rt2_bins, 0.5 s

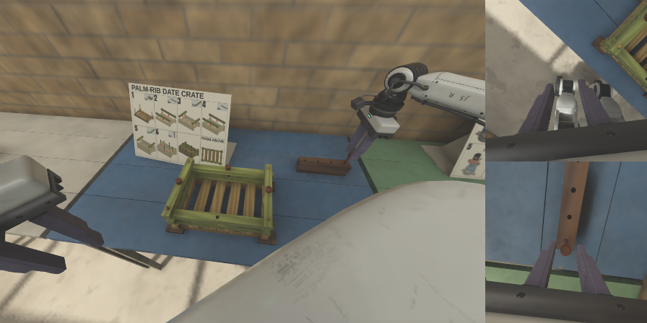R 313 -585 914, 0 0 -100, 82 -58 0, 36. L 327 168 1038, 0 -1 -100, 26 -97 1, 42. Base. Camera 139 -38 1331, 58 -32 -75, -48 -88 0

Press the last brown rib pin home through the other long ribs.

0 128 128 128 127 127 128 254 128 128 128 128 128 128 171 128 128 128
